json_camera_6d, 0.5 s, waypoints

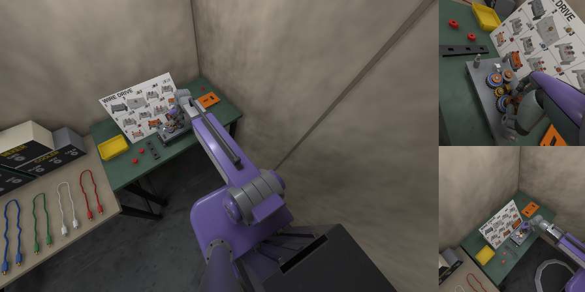R -251 -149 919, 17 56 81, -90 -24 36, 2, tips 17 31 104, 18 64 105, 7 32 70, -8 29 64, -17 31 56. Base. Camera 826, 0 -50 -86
{"arm": {"position": [-0.251, -0.149, 0.919], "rotation": [-0.399, 0.794, -0.460, -0.901, -0.244, 0.359], "gripper": 0.002, "thumb": [0.017, 0.031, 0.104], "index": [0.018, 0.064, 0.105], "middle": [0.007, 0.032, 0.070], "ring": [-0.008, 0.029, 0.064], "little": [-0.017, 0.031, 0.056]}, "base": [0.000, 0.000, 0.000]}

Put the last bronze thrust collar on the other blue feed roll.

{"arm": {"position": [-0.250, -0.146, 0.925], "rotation": [-0.397, 0.793, -0.462, -0.902, -0.244, 0.357], "gripper": 0.000, "thumb": [0.018, 0.037, 0.101], "index": [0.019, 0.058, 0.103], "middle": [0.007, 0.032, 0.071], "ring": [-0.008, 0.029, 0.063], "little": [-0.016, 0.030, 0.058]}, "base": [0.000, 0.000, 0.000]}
